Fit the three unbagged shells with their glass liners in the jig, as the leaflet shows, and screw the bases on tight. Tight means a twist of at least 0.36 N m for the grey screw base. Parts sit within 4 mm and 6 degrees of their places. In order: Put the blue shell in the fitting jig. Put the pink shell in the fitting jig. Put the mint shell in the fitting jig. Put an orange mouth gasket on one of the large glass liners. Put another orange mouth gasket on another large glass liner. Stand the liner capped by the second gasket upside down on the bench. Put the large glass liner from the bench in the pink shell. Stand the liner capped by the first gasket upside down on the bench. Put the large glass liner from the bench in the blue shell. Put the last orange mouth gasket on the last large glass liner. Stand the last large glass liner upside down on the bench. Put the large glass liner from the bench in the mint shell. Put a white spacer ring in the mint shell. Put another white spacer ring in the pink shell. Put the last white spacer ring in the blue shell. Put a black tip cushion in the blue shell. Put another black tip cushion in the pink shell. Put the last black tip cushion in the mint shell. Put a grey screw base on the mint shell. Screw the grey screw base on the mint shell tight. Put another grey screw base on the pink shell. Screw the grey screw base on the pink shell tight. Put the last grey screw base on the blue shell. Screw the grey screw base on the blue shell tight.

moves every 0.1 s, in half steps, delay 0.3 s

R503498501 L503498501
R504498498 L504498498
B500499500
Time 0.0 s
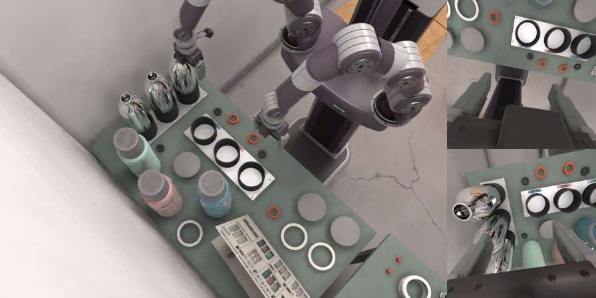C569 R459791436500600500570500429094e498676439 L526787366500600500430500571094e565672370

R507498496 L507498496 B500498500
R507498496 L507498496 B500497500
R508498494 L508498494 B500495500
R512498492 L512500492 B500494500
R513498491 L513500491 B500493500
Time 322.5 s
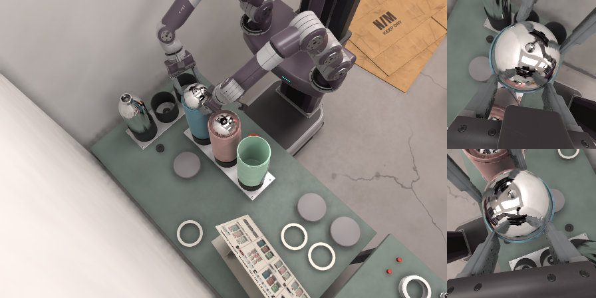C569 R456804424526587458415500448073e490718483 L472803407459588526554500584072e550719419

R502502499500500500500 L501502502
hold
hold
R503496501
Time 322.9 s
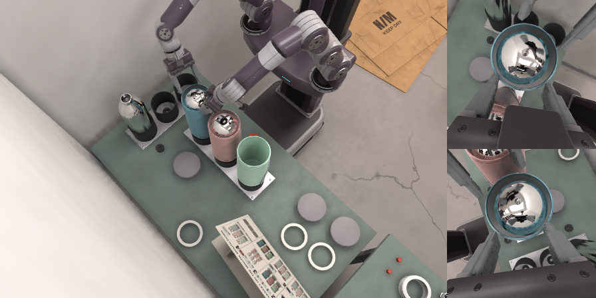C569 R455802425526587458415500447072e490718484 L473802407459587527554500584071e551719419

hold
hold
hold
L502498499
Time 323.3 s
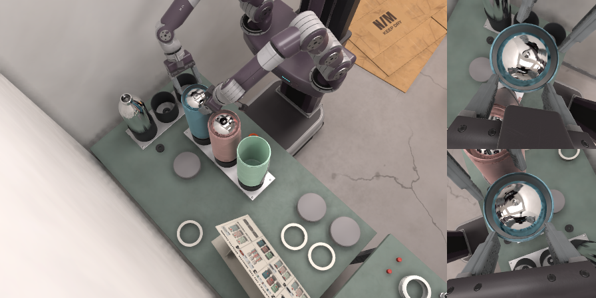C569 R456803424526587458415500447072e489718483 L472803407459587527554500584071e550719419

R503496501 L502496499
R503486501e499488498 L503486501e500488500
R503470501e499470498 L503468501e498470501
R503456501e499458498 L503454501e500458500
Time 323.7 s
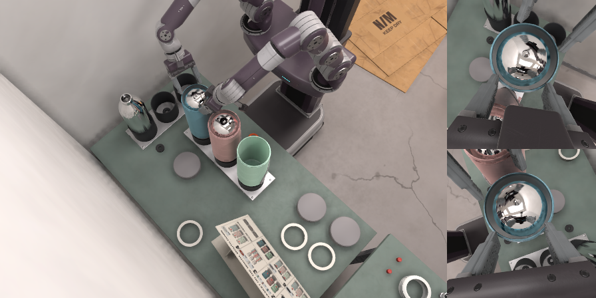C569 R456803424526587458415500447072e489718483 L472803407459587527554500584071e550719419

R503446501e501456502 L503446501e500456500
R503448501e503458501 L503448501e501458502
R500454500e500460500 L503454501e500460500
R500462500e496462497 L500462500e497462499
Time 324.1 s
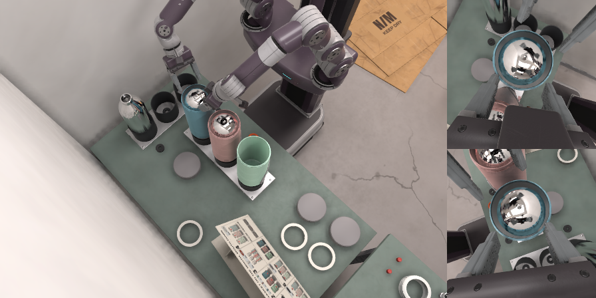C569 R456796424526587458415500447072e490713483 L472795407459587527554500584071e551714419

R503476501e494468496 L500478500e492468497
R503492501
L503498501
hold
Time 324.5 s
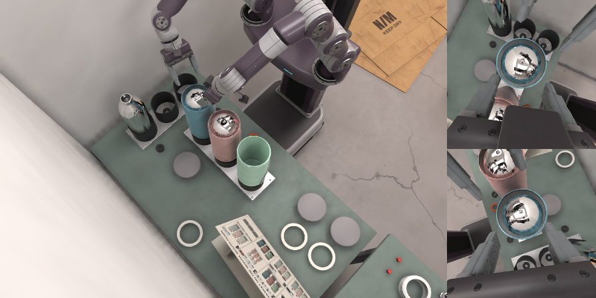C569 R456787424526587458415500447072e490704484 L472787407459587527554500584071e551705419

hold
R503496501
B497502500
B487506500
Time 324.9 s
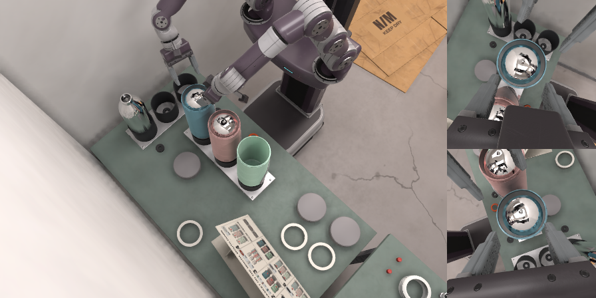C569 R456787424526587458415500447072e489702483 L472786407459587527554500584071e550703419

B473512500
B461517501
B453521501
B448523500
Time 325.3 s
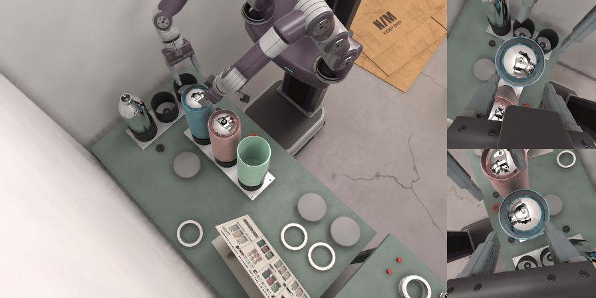C569 R458787425527587458415501447072e492702484 L475787408459587527554499584071e553702420

B448523500
B453522501
B462518501
B474512500
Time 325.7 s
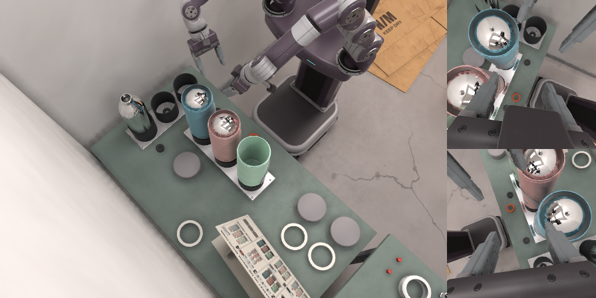C569 R482786433526587458415500447072e512701491 L498786416459587527554500584071e573702427

B487506500
hold
hold
hold
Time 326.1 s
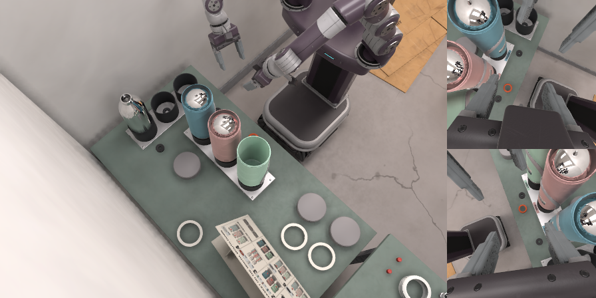C569 R497786438526587458415500447072e529702497 L514786421458587527554500584071e590703433

hold
hold
R506500504498504496500 L505496502
R504508503498508492500 L504498498
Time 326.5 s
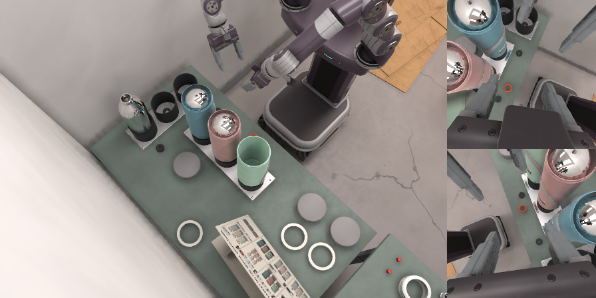C569 R496787438527587458415500447072e529702497 L512787421459587527554500584071e590703433

R503516505497512486500 L505498497
R506520508495518478500 L510496497501498502500
R510524511495522473500 L513494498
R512524510495524473500 L513492498
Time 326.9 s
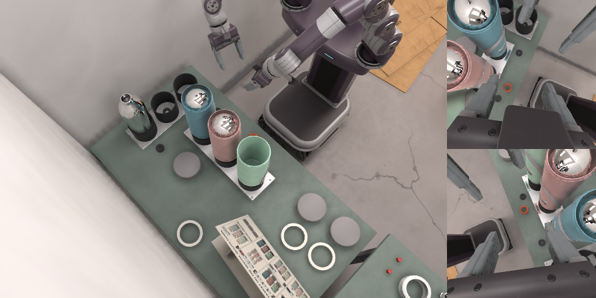C569 R496788438528585456413503450072e529702497 L513786421459587527554500584071e591702433

R510524511496524475500 L510492497
R510526511498522474500 L512492496501498502500
R510524511498522474500 L512494496
R510522511500522473500 L511494495
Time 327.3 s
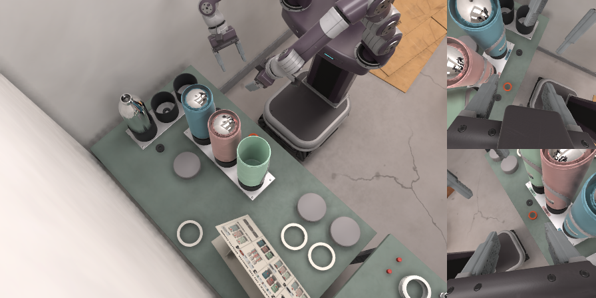C569 R498793440536577448408519465072e524705498 L515785420458587527553500585071e593701433

R509522509500522473500 L511494495501498502500
R509522509499522471500 L512494496
R508522507500522473500 L512494496
R507522505502522472500 L512494496
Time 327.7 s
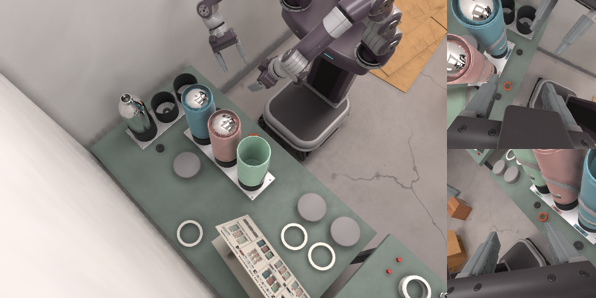C569 R500799442542569441409537480072e518708498 L517784419457586527552500585071e594701433

R507522501502522472500 L512494496501498502500
R507522496502522472500 L511494495
R510522493502522472500 L513494495
R513524491502520472500 L513496495
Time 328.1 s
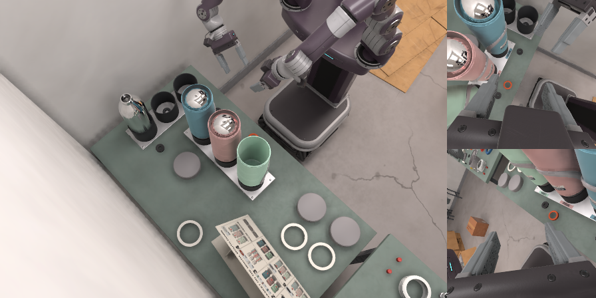C569 R501804443545560434417556494072e513713498 L519783418456586527552500586071e596700433

R515524490504520473500 L512496496501498502500
R512524489504522473500 L512494496
R513524491504522473500 L512494496
R512524492504522473500 L512494496501498502500
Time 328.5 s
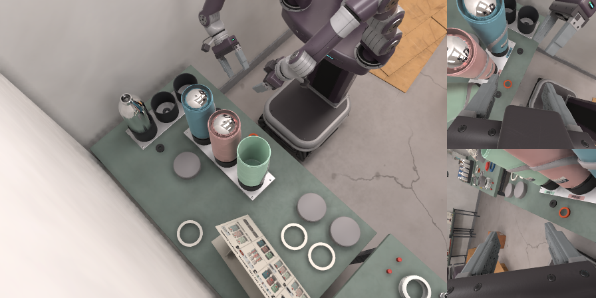C569 R503809442546551428431572508072e507718497 L521782417455585527551500586071e598699434

R510524493506522472500 L512494496
R510522493506520472500 L512494496
R510522493504520473500 L512494496
R509524491504522473500 L512492496501498502500
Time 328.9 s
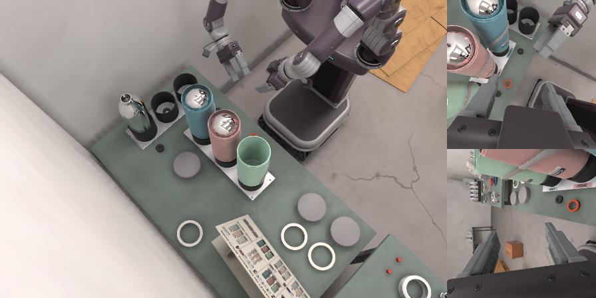C569 R505815439544545422450584521072e503724495 L523781416453584526549500587071e600698434

R510524493506522472500 L512494496
R509524495507520474500 L512496496
R508524494507520474500 L512496496
R510524493506522472500 L512494496501498502500
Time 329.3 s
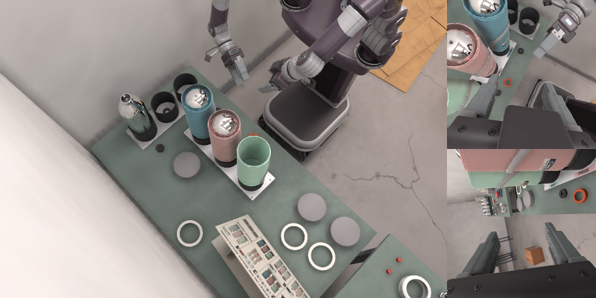C569 R506820437540539417473591530072e500730493 L525780415452584526548500588071e602698434

R510524493506522472500 L512494496
R508526494507522474500 L512494496
R507526492507522474500 L512494496501498502500
R508526494507522474500 L512494496
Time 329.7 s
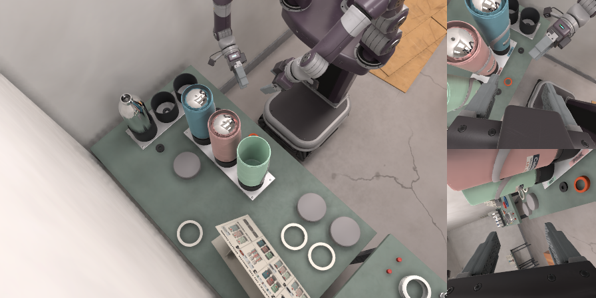C569 R508826436535536413498593537072e497737491 L527780414451583526548500588071e603697434

R508526494510522475500 L512494496
R508526494510522475500 L512494496
R508526494507522474500 L512494496501498502500
R506526495507524474500 L511494495
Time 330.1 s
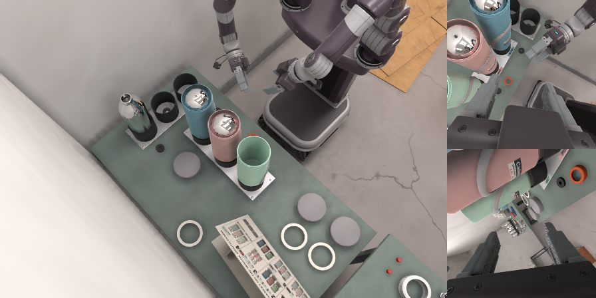C569 R509832434528534410523589541072e496743489 L529779413450583526547500588071e605696435

R505524493507524474500 L511492495
R508524489505522475500 L512492496
R509524487505522475500 L512494496501498502500
R509526487508524476500 L509494495
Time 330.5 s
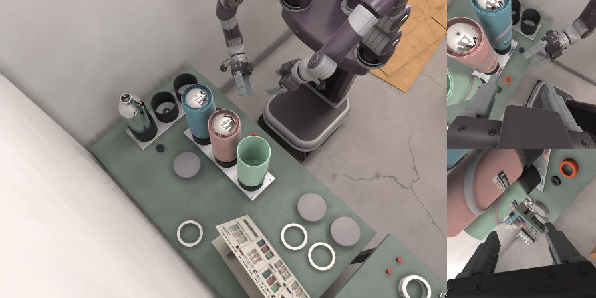C569 R510838433519535408547579540072e496749485 L531778412449582526546500589071e607696435

R509524487508526476500 L510494497
R512524487508526476500 L512494496500498500500
R511524486506524477500 L512496496501498502500
R509524487506524477500 L512494496
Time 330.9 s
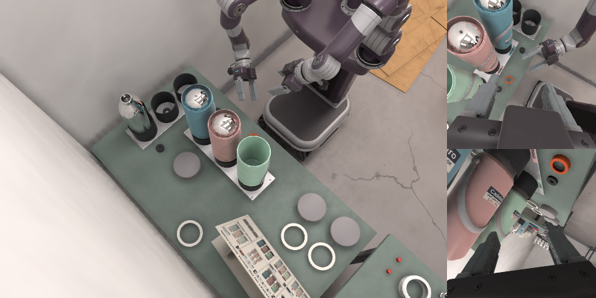C569 R512844430510537407567566533072e498754480 L533776411448582526545500589071e608695435

R509524487506526477500 L512494496
R511524486506526477500 L512494496498498501500
R512526487507526478500 L512494496501498502500
R512526487507528478500 L512494496501498502500
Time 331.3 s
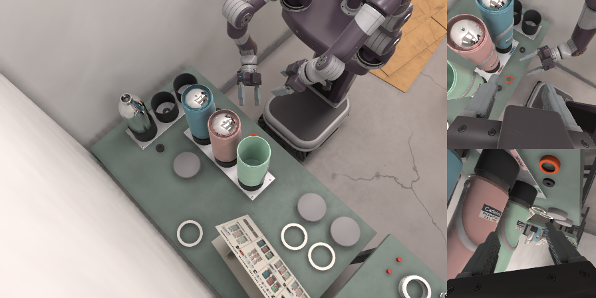C569 R513850427500540408583551522072e502759472 L535775410448581526544500590071e610695436

R511526486507528478500 L510494497
R511526486505528479500 L511494499
R512526487506528481500 L511494499501498502500
R510526488506530481500 L512496496
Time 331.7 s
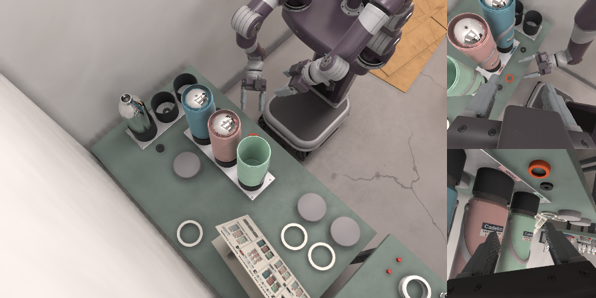C569 R516856423489545412593535506072e510762464 L537775409446581525543500590071e611695436

R509526487506530481500 L512496496
R510528488506530481500 L510494497
R511528490505530484500 L510492497501498502500
R511526490503532485500 L512492496
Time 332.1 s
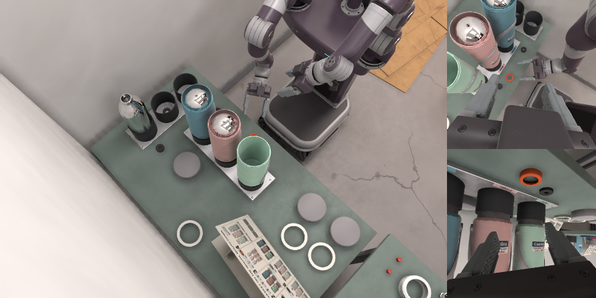C569 R517862420478552417597520487072e520765455 L539774408445580525542500591071e613694437

R508528489503532485500 L512494496
R508528489503532485500 L511494499
R508526489504532487500 L508494498501498502500
R509524491505530488500 L508496498
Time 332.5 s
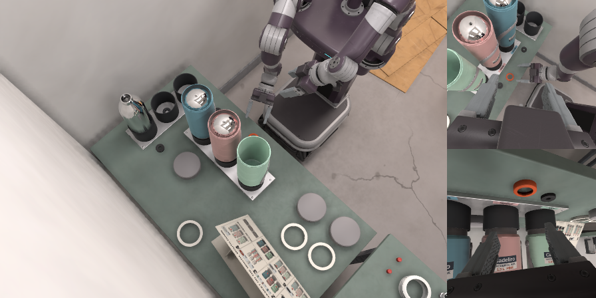C569 R519868418467558425593509465072e532767449 L541773407444579525541500591071e614694437

R507518492503522492500 L506496499
R505512497502514495500
R504506500 L501498502
hold
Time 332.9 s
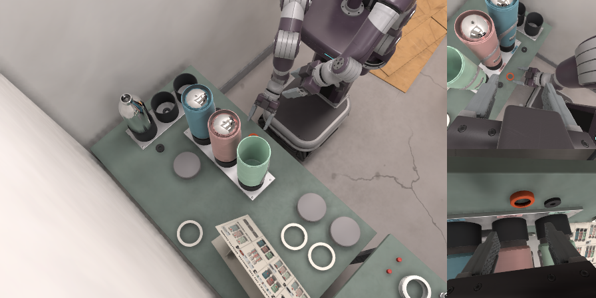C569 R521874415457563435584501446072e543769444 L543772406444579525540500591071e615694438

hold
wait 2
R498498501
R496498502 L500498504
hold
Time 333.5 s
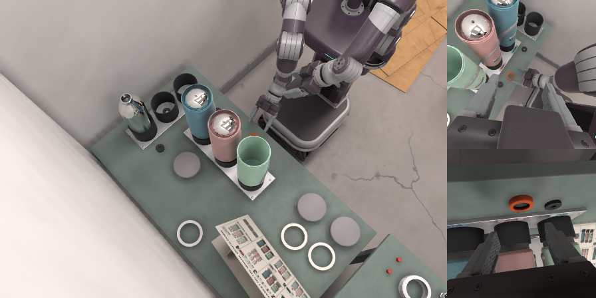C569 R522875414455564438581500442072e546770444 L543772406444579525541500591071e615694438

L500498504
hold
hold
R499500498496500502500
R495502491494502505503
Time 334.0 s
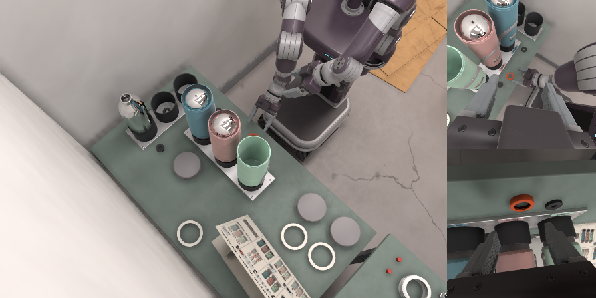C569 R521875414455564437582500442072e546770444 L543772406444579525540500591071e615694438

R491508482488502508500
R487514475484500513495
R487520475480500514500
R488524477480500514500
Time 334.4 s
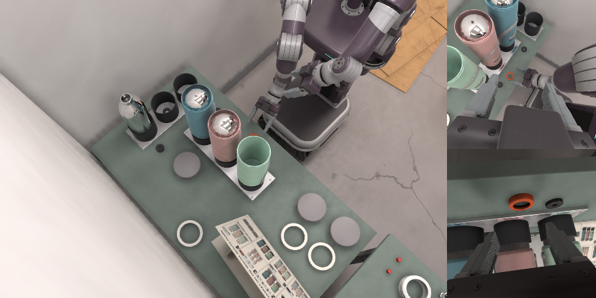C569 R520876413453561436581500441075e546771444 L543772406444579525540500591071e615694438

R490528480481500512500
R490530485483500511497
R492534488487500509507
R494534492488500508500
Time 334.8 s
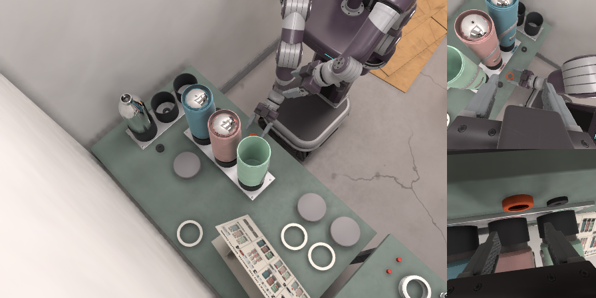C569 R517881407448547429581501441070e547784444 L543772406444579525540500591071e615694438

R497526495490500507500
R499518498
R500508500498498501500
hold
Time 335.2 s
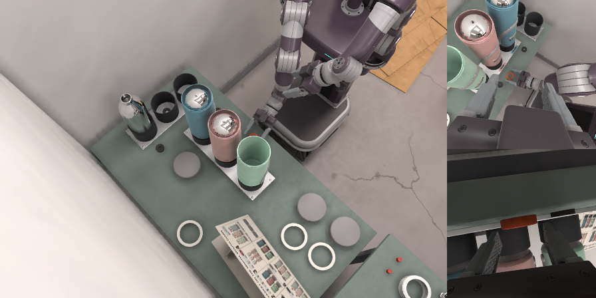C569 R516889404445536425581500441067e548798447 L543772406444579525540500591071e615694438

hold
hold
R501500502500500500460
R501500502500500500460
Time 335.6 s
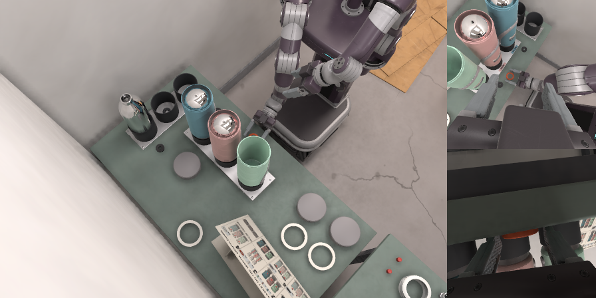C569 R516890404445534424581500441067e548802449 L543772406444579525541500591071e615694438

R501498502500500500460
R499498503500500500490
R499498503500500500490
R501498502500500500490
hold
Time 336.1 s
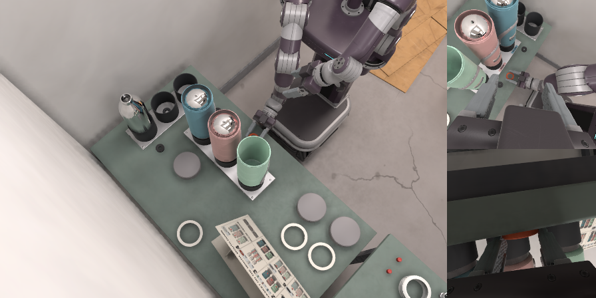C569 R516891404445535424581500441050e548802449 L543772406444579525541500591071e615694438

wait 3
R501484502
R502468504
R502446513
R498430523498502501500
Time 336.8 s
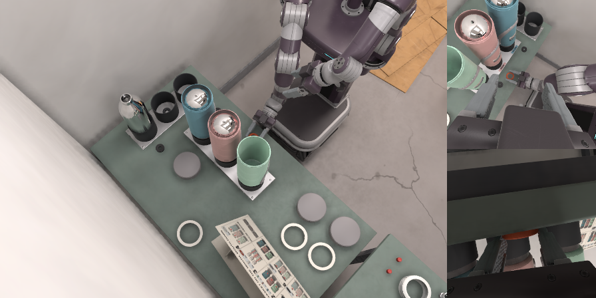C569 R516891404445535424581500441050e548802449 L543772406444579525541500591071e615694438

R485420537498504501500e480432483
R471420549498506501500
R462420553496506502500
R458424550496506502500
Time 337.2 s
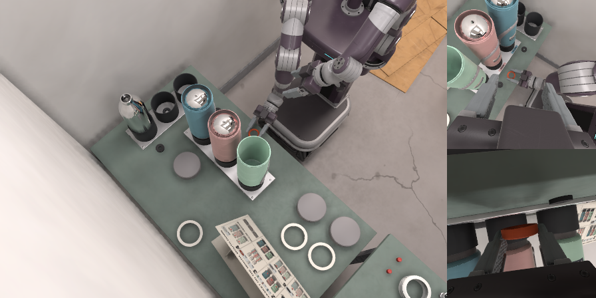C569 R516882406445535424581500442050e547791446 L543772406444579525541500591071e615694438

R455426552498508501500
R453428553498508501500
R451428554499508503500
R449430555499508503500
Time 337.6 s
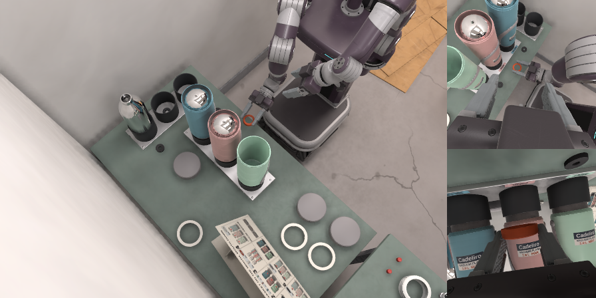C569 R509863417443535426579499439050e538777446 L543772406444579525541500591071e615694438

R447430554498510501500
R445430555498510501500
R448434556500510500500
R449436555501510502500
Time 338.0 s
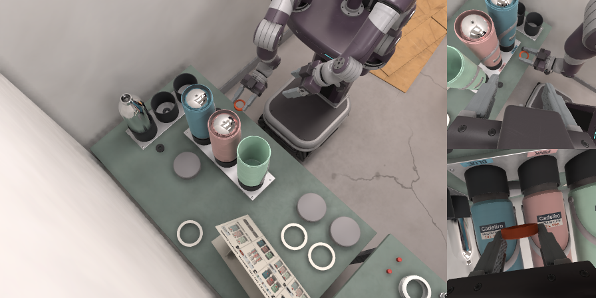C569 R499848428439534429576500435050e526763452 L543772406444579525541500591071e615694438

R446436552499512503500
R441436551498512501500e460432563 L501498502
R432434546500514500500 Le499496498
R424434545500516500500
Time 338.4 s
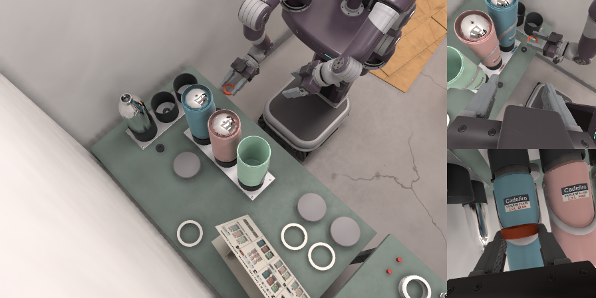C569 R488834440434535433571500429050e514748464 L543772406444579525541500591071e616694438

R418436537500516500500
R413438528500516500500
R413448520500516500500
R416454511501514502500
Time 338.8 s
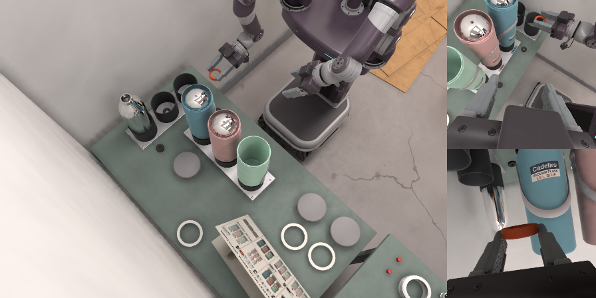C569 R476822448429534439565500424050e508733479 L543772406444579525541500591071e615694438

R425464502501510502500
R430472495500506500500
R429478480500504500500
R426482466500504500500
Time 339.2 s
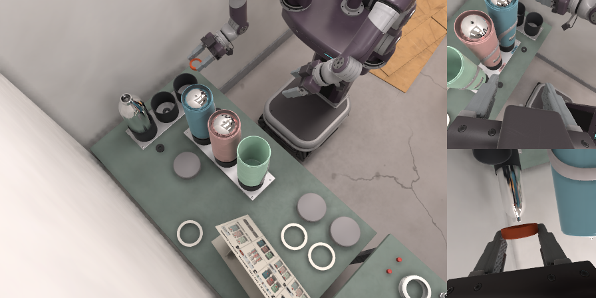C569 R455809454422534448555500417050e509722489 L543772406444579525541500591071e615694438

R421484455
R418484450500502500500
R415484444500502500500
R418486441
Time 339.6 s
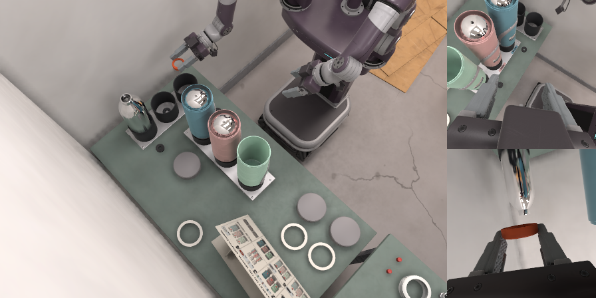C569 R438805450420534451552500415050e508721491 L543772406444579525540500591071e615694438

R420492440
R422498443
R424506447500500500500
R425512451
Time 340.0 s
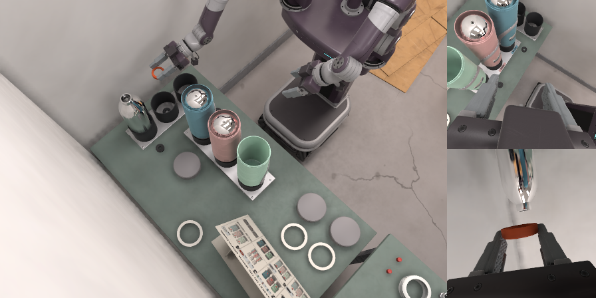C569 R419802438419534452551500414050e503727487 L543772406444579525540500591071e615694438

R429514453
R435516457
R452514468
R473510478
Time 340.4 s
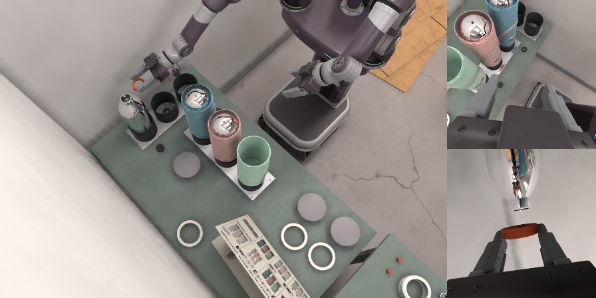C569 R401803427419535453551500414050e497742482 L543772406444579525540500591071e615694438

R490504489
hold
R504500498
hold
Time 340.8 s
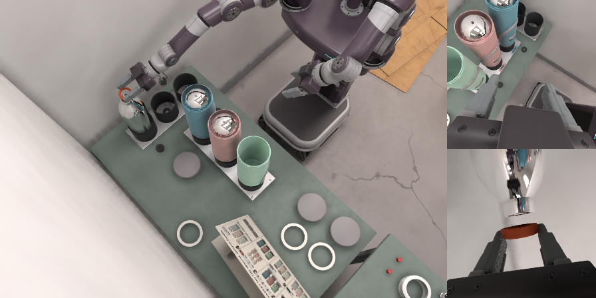C569 R390806420419535453551500414050e493760480 L543772406444579525540500591071e616694438

hold
hold
hold
R507496501
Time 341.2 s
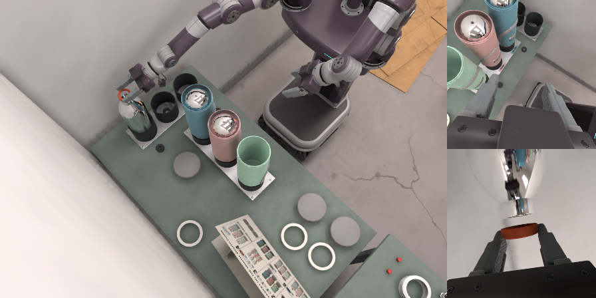C569 R389806419419534452551500414050e492762479 L543772406444579525540500591071e616694438

hold
hold
R503498501
hold
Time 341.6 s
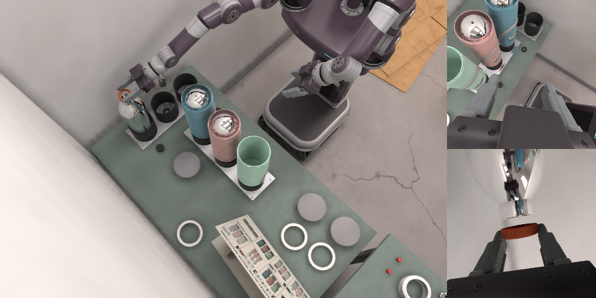C569 R390806419419534452551500414050e493761479 L543772406444579525541500591071e615694438

hold
R503498501
R502500499
R502504499
R500506500
R501504502
R501500502
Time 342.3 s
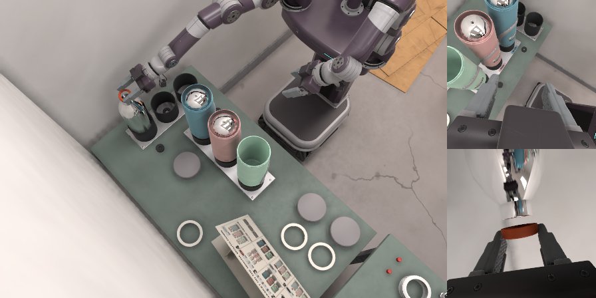C569 R390806419419534452551500414050e493761479 L543772406444579525541500591071e615694438

R503500501
R504502503
R504504503
hold
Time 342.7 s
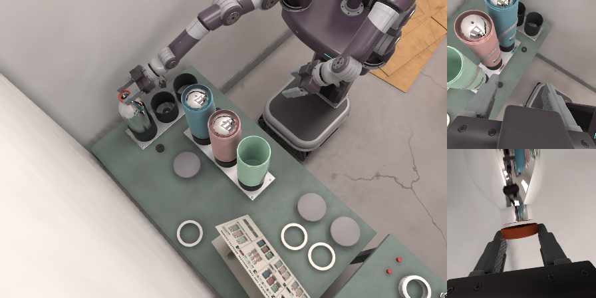C569 R389808419419534452551500414050e492763479 L543772406444579525541500591071e615694438

R503500501
R503502501
R503502501
R503502501
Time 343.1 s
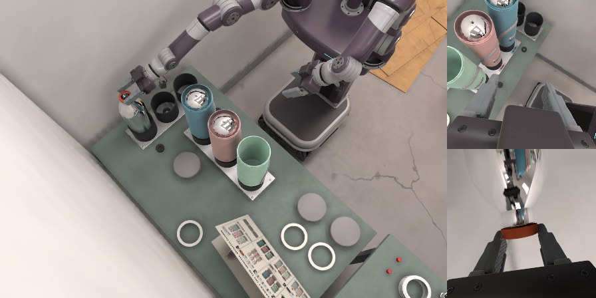C569 R389809419419534452551500414050e492764479 L543772406444579525541500591071e615694438

R503502501
R504504503
R504506503
R503508501
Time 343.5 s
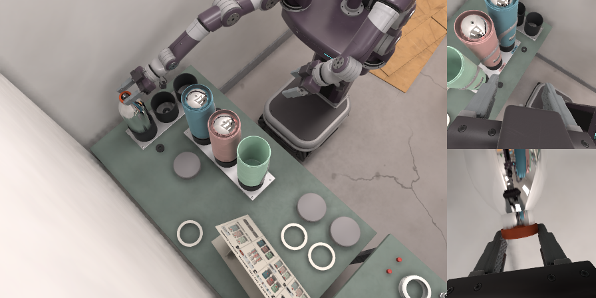C569 R389810419419534452551500414050e492765479 L543772406444579525541500591071e615694438

R503498501500500500500
hold
R501492502500500500500
hold
